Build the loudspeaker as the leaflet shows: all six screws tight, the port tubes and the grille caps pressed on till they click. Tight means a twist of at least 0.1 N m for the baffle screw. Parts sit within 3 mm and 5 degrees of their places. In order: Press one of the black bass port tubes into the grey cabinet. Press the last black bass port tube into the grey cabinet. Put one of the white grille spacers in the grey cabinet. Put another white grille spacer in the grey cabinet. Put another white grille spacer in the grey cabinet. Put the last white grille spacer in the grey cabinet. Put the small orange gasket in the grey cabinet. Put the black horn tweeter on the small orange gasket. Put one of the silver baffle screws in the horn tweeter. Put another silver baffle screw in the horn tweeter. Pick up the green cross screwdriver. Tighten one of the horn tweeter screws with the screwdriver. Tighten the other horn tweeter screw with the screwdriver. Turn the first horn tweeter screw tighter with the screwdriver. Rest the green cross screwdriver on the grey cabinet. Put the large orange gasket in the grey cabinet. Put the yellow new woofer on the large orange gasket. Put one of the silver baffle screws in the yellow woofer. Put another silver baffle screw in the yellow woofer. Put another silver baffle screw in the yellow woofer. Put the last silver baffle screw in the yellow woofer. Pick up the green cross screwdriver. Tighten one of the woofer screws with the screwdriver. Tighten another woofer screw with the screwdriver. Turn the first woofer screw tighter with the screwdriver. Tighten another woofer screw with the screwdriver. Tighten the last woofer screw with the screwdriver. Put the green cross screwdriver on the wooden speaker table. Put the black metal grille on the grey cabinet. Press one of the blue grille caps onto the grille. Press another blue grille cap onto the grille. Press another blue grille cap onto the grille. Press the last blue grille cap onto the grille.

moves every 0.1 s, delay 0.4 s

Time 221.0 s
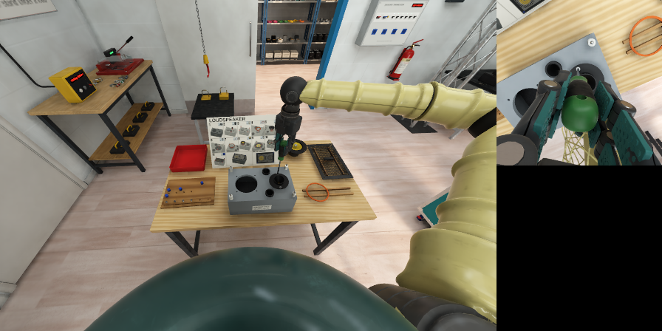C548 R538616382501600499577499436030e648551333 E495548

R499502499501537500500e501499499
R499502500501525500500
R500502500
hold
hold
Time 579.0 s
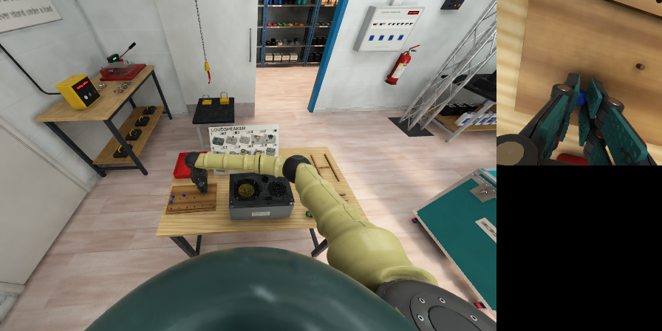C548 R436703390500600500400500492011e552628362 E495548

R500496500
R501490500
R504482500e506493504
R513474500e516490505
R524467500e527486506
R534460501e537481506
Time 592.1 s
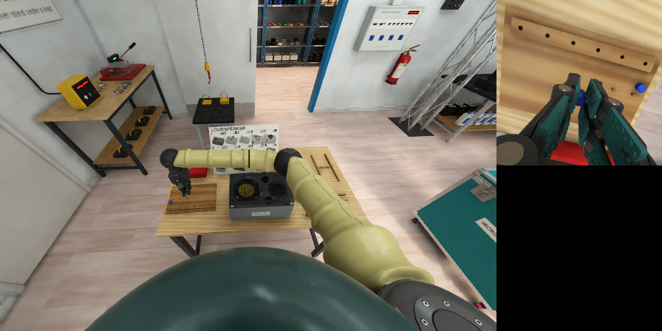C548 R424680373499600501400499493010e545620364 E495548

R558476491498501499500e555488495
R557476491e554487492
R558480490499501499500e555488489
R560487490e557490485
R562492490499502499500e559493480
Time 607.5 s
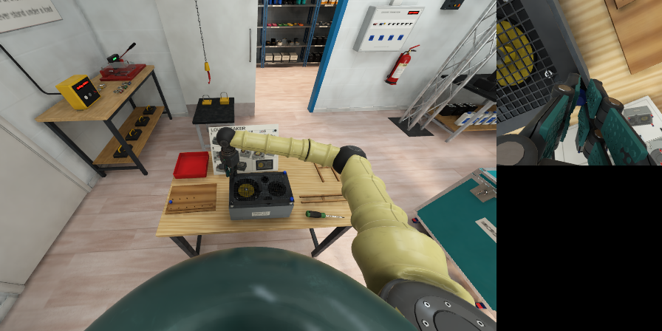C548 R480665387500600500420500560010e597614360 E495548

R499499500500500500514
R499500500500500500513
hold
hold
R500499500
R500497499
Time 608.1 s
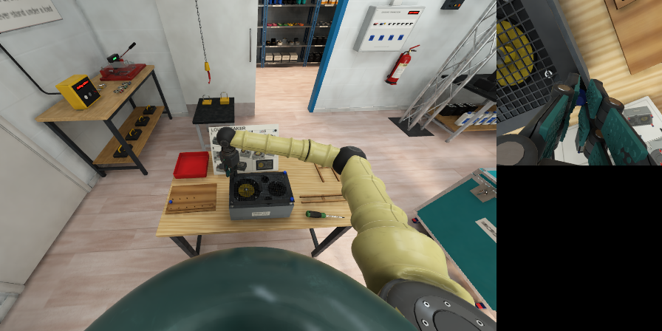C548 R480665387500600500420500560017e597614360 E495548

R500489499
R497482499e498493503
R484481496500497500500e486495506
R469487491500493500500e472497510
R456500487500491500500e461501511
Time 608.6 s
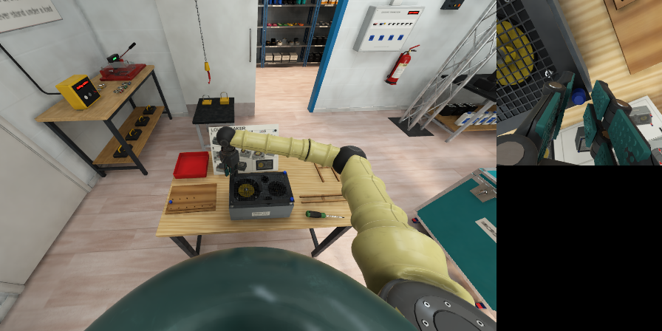C548 R480665387500600500420500560024e597614360 E495548

R449513485500490500500e454506509
R447520485500489500500e451510506
R448524485500489500500e451511503
R448525484500489500500e451512501
R448525484501489500500e451511500
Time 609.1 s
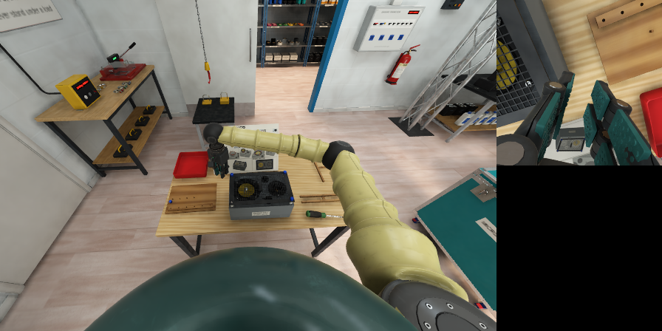C548 R466659383500600500414500552024e587611364 E495548

R447525484501489501500e451511498
R447525484500490501500e451510495
R448525485500490501500e450510492
R449525485501489501500e450510490
R448525484501489501500e450509489
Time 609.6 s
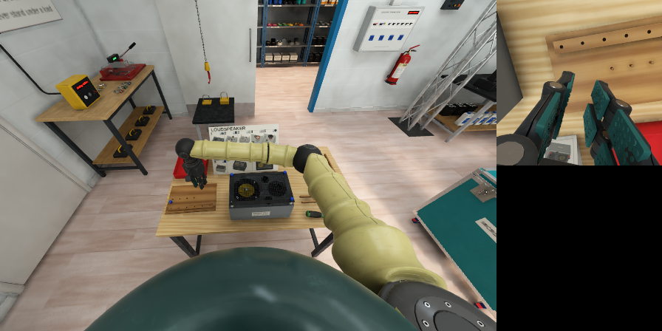C548 R438672375501600500406501533024e560617366 E495548

R449524485501489501500e450508487
R454523486500490501500e454507485
R460519488500492501500e461505486
R470514491501494501500e471504489
R480509494501496501500e481503492
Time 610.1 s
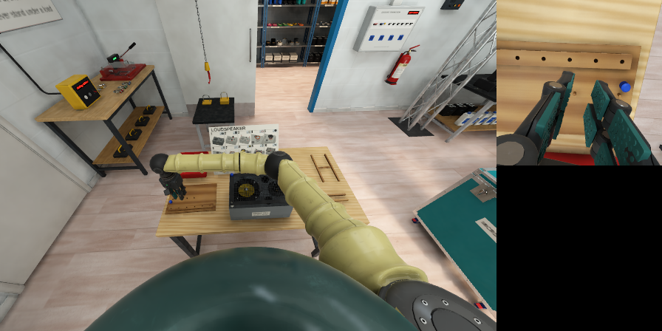C548 R410685367501600500401501514024e532622362 E495548

R491505498
hold
hold
hold
R500504505
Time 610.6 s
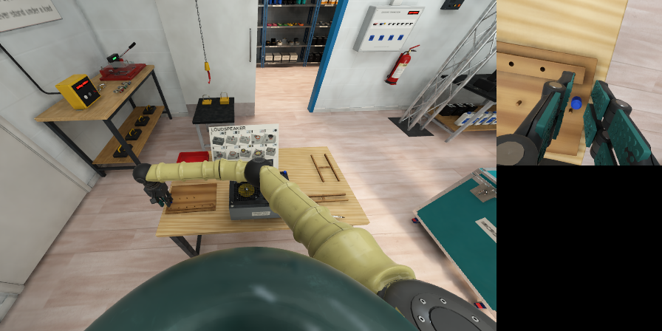C548 R393693362501600500400501502024e513624355 E495548

R499508511
R500512515
R501514516e497505497
R501513511e498507496
R500511505
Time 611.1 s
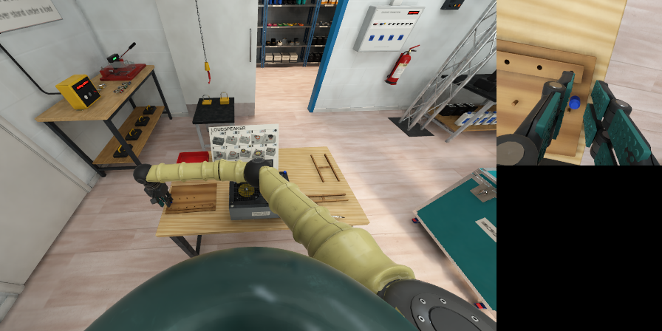C548 R393695363500600500400500502024e513625355 E495548

R500508501
R500505500
hold
R500500500
hold
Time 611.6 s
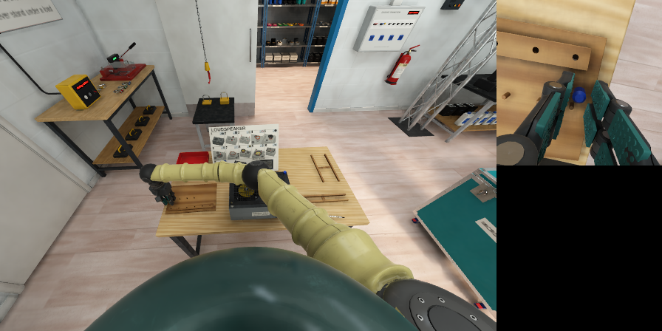C548 R393702369500600500400500502024e511627353 E495548

hold
R500500500500499500476
hold
R500500499500500500500
hold
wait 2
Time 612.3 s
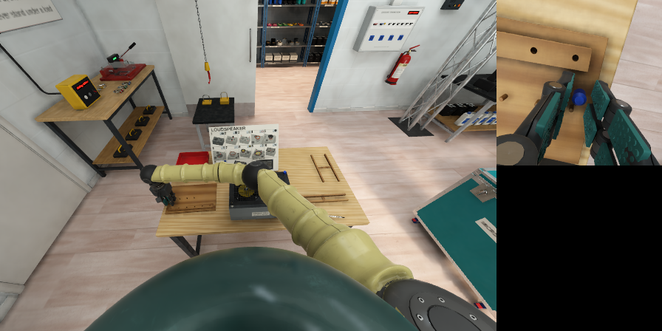C548 R393702369500600500400500502024e511627353 E495548

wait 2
R500499500
R500498500
R500493500
R500485500e502496503
R506478499e509494507
R517474496e521492511
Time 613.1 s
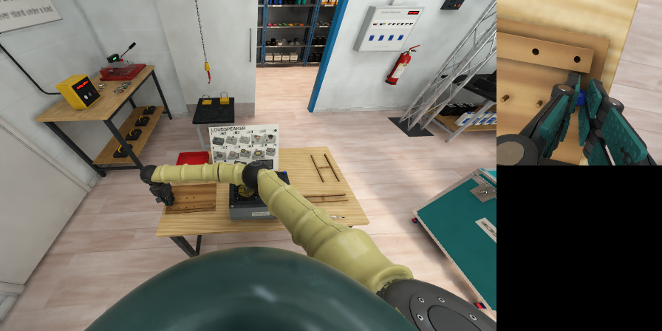C548 R393702369500600500400500502011e511627353 E495548

R532473493e535492515
R545474489e547494517
R553476487e554495516
R556477487e555494514
R555478487e554493511
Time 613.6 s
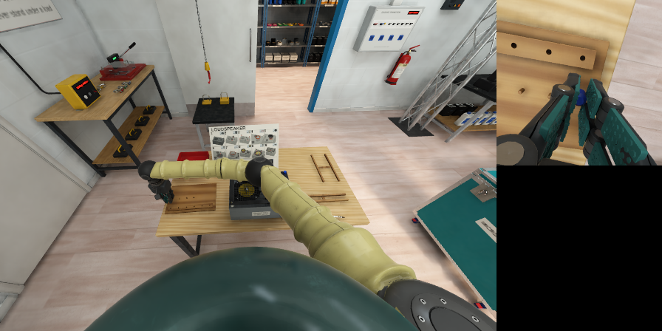C548 R396694368500600501400500502011e516624356 E495548

R555478486e553493508
R555476486e552492506
R556476487e552491504
R555477487e552490501
R555477487e552489499
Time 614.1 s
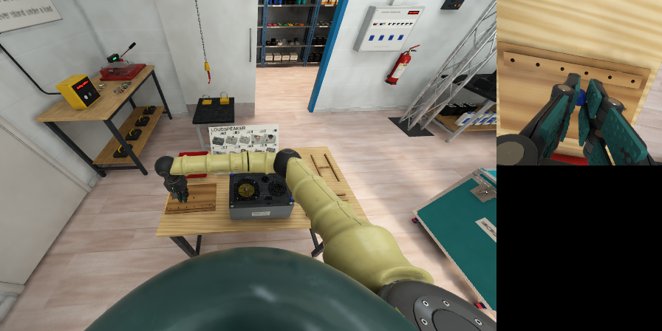C548 R420682362499600501400499502011e544621364 E495548

R555477486e552489497
R555477486e552488494
R552478487e549488492
R547482489e545489491
R538490491e536493492
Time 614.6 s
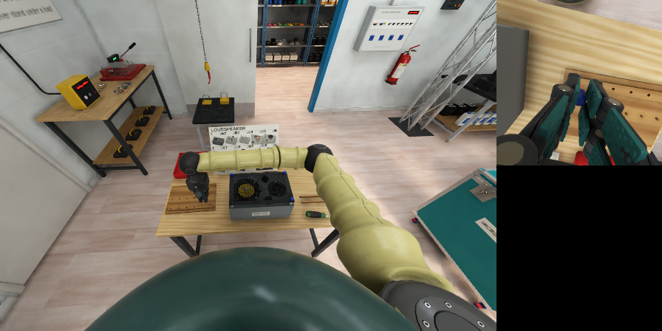C548 R452668355499600501400499502011e573616365 E495548

R527498493e527497492
R516503496e516500494
R507502498e507500497
R501501499
hold
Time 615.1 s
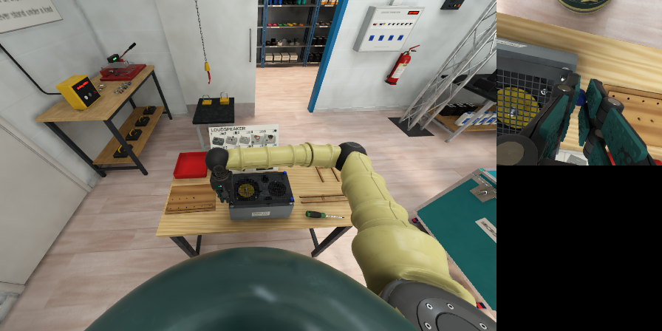C548 R478658349499600501400499502011e598610361 E495548

hold
R500504500
R500508500
R499509500
R499508500
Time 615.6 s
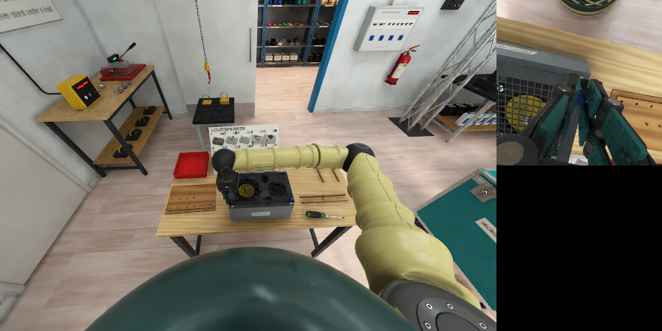C548 R482659347500600500400500502011e602610360 E495548

R500506500
R500505499e501506498
R500504499
R500504500
hold
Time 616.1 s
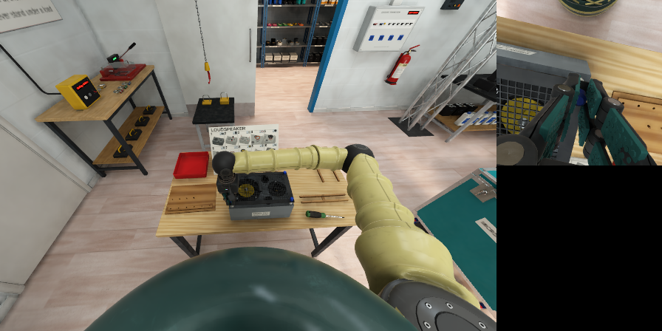C548 R482662347500600500400500502011e602611359 E495548

hold
hold
R500504500
R500507500
R500506500
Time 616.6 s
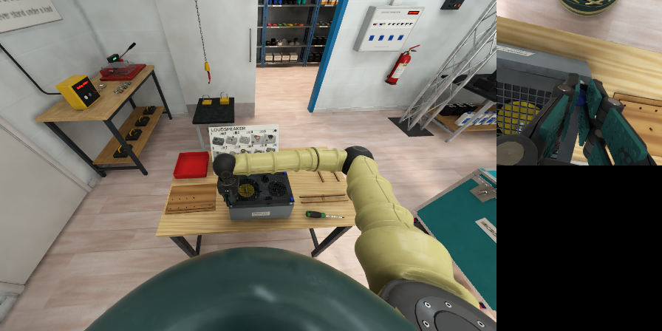C548 R482664347500600500400500502011e602613359 E495548

R500505500
hold
hold
R500503500
R500500500
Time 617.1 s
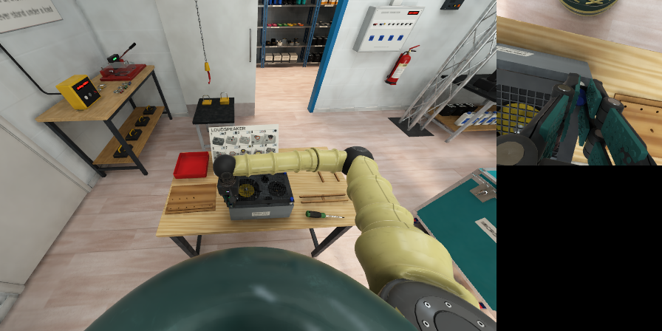C548 R482666348500600500400500502011e602613359 E495548

R500499500e500503499
R500498500
hold
hold
R500499500500500500533
hold
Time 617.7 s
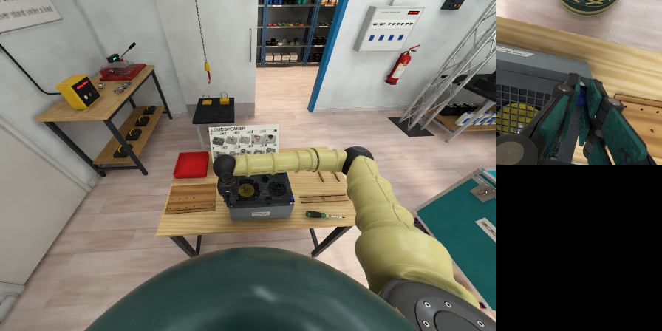C548 R483665347500600500400500502011e602613358 E495548

R500500500
hold
R499500500
R499497500
R499490500
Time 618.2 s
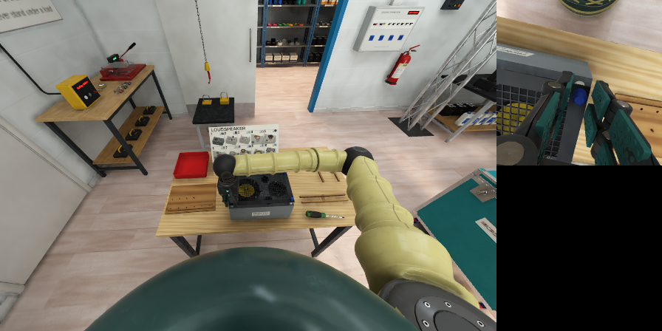C548 R482665347500600500400500502037e602614358 E495548

R500482500e499492503
R500470500e499487505
R500461499e498481506
R499452500e496475508
R499447500e495472509
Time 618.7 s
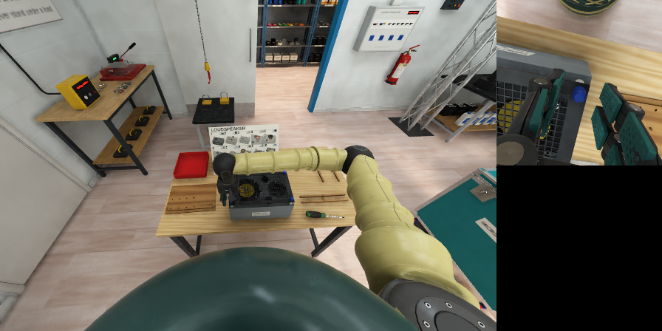C548 R482663348500600500400500502044e602612359 E495548

R499445499e495470509
R499445500e495466508
R499450500e498454507
R499457500e502443505
R499468500e504447503
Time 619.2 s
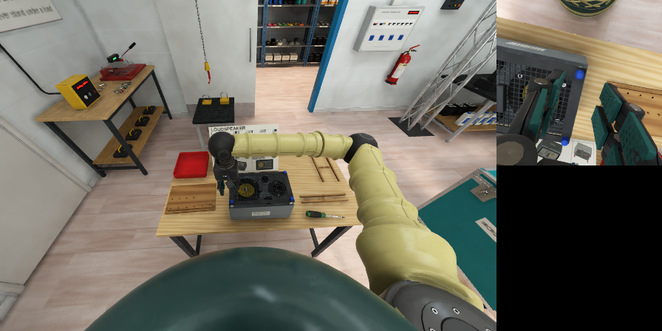C548 R483639347500600500400500502044e601601362 E495548

R500478500
R500489500
R500495501
hold
hold
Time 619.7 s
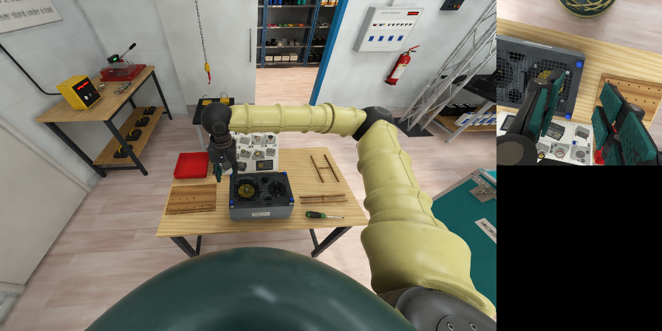C548 R482617348500600500400500502044e600576366 E495548

hold
hold
hold
hold
hold
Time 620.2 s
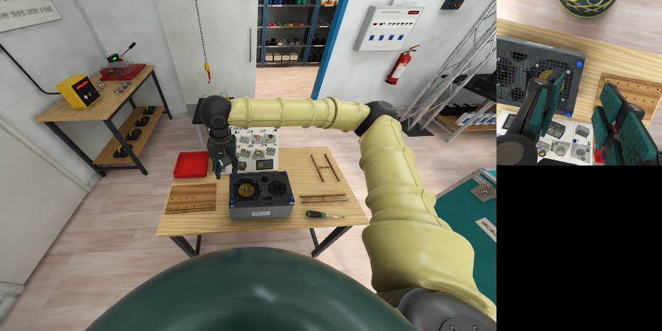C548 R482615347500600500400500502044e600573365 E495548

hold
hold
hold
hold
hold
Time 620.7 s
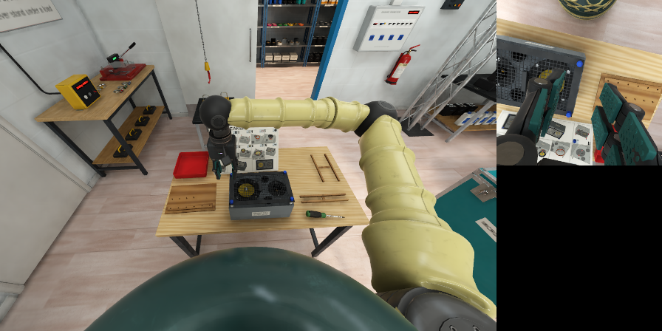C548 R482615347500600500400500502044e600573365 E495548

done
